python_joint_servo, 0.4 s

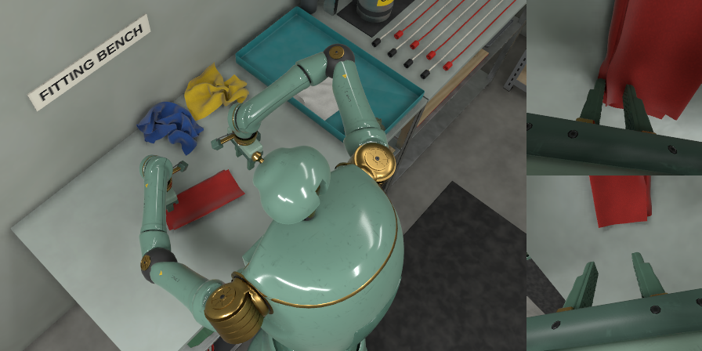R joints 112 41 -108 119 118 -90 24, 462 -154 924, 1 2 -100, 98 -18 1, 46. L joints 65 6 -59 63 86 -115 -24, 593 64 775, -2 0 -100, -95 30 2, 25. Torso joints 283. Base. Camera -143 450 2330, 33 -37 -87, -74 -67 1
right.servo_j([1.955, 0.713, -1.888, 2.084, 2.052, -1.566, 0.422])
right.gripper.move(0.046)
left.servo_j([1.142, 0.112, -1.032, 1.093, 1.495, -2.009, -0.419])
left.gripper.move(0.025)
torso.move(0.283)
base.move(0.000, 0.000, 0.000)

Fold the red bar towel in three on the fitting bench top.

right.servo_j([1.954, 0.713, -1.888, 2.080, 2.053, -1.567, 0.419])
left.servo_j([1.150, 0.092, -1.028, 1.043, 1.488, -1.997, -0.441])
left.gripper.move(0.019)
